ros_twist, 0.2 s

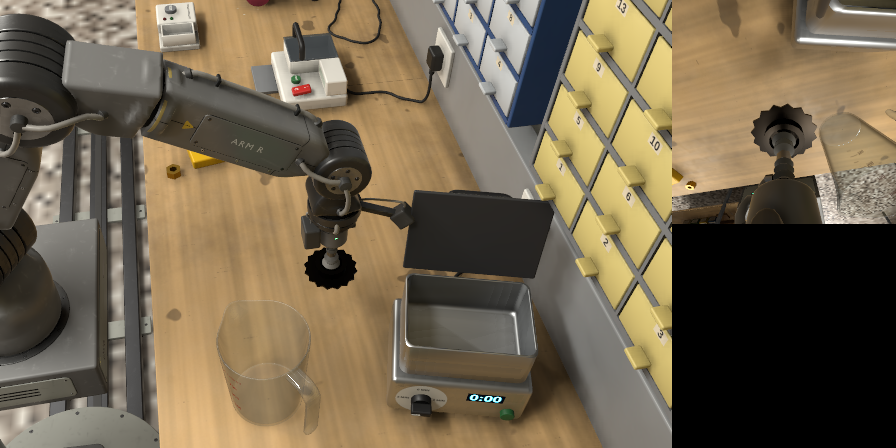R 522 -70 136, 0 0 -100, 0 -100 0, 0. Camera 365 -682 929, 17 64 -75, 98 -21 4

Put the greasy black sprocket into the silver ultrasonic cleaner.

twist: {linear: {x: 0.033, y: -0.063, z: 0.047}, angular: {x: 0.00, y: 0.00, z: 0.00}}
gripper: {position: 0.000}
